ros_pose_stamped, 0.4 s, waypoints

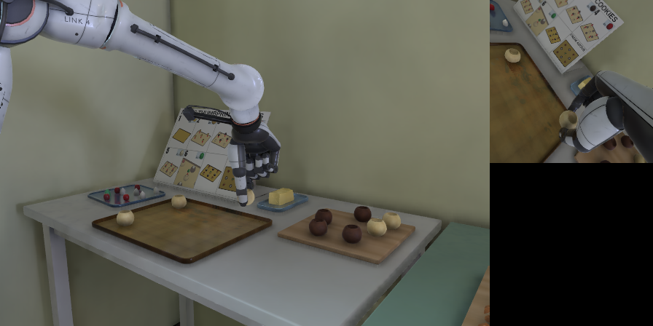R 670 -48 88, 1 0 -100, 93 37 1, 21, tips 21 37 176, 21 95 178, 10 65 89, -14 60 80, -31 59 73. Base. Camera -85 -568 343, 81 56 -19, 57 -82 -1
pose: {position: {x: 0.6702, y: -0.0481, z: 0.0879}, orientation: {x: 0.562, y: 0.827, z: 0.001, w: 0.005}}
gripper: {position: 0.0209}
thumb: {thumb_x: 0.0212, thumb_y: 0.0374, thumb_z: 0.1764}
index: {index_x: 0.0212, index_y: 0.0946, index_z: 0.1780}
middle: {middle_x: 0.0096, middle_y: 0.0645, middle_z: 0.0888}
ring: {ring_x: -0.0140, ring_y: 0.0601, ring_z: 0.0796}
little: {little_x: -0.0307, little_y: 0.0591, little_z: 0.0727}
base: {forward: 0.0000, left: 0.0000, turn_left: 0.000}

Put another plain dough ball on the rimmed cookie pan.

pose: {position: {x: 0.6103, y: 0.0770, z: 0.0758}, orientation: {x: 0.561, y: 0.828, z: 0.002, w: 0.001}}
gripper: {position: 0.0057}
thumb: {thumb_x: 0.0222, thumb_y: 0.0476, thumb_z: 0.1744}
index: {index_x: 0.0226, index_y: 0.0842, index_z: 0.1758}
middle: {middle_x: 0.0096, middle_y: 0.0646, middle_z: 0.0887}
ring: {ring_x: -0.0142, ring_y: 0.0604, ring_z: 0.0790}
little: {little_x: -0.0301, little_y: 0.0590, little_z: 0.0728}
base: {forward: 0.0001, left: 0.0001, turn_left: 0.000}
